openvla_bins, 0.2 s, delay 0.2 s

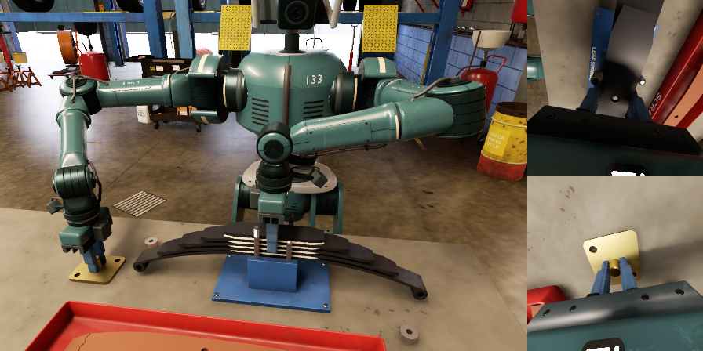R -378 200 765, -1 89 45, 13 -44 89, 18. L 21 128 686, 0 89 45, -14 44 -89, 45. Base. Camera 540, 0 -89 -45

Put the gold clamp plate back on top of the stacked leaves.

128 128 128 128 128 128 18 128 133 130 128 127 127 137 128 128 128
